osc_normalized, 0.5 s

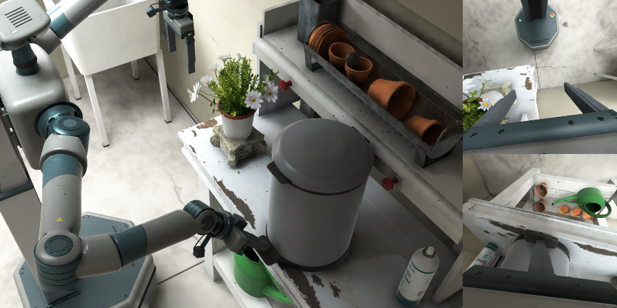R 432 -696 62, 65 -17 -74, 6 98 -17, 0. L 521 -45 259, 0 0 -100, 0 100 0, 128. Camera -55 -1361 1280, 35 60 -72, 86 -51 0

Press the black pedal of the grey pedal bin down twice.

[0.000, -0.002, -0.168, 0.000, 0.000, 0.000, 0.99, -0.002, 0.002, 0.001, 0.000, 0.000, 0.000, -1.00]
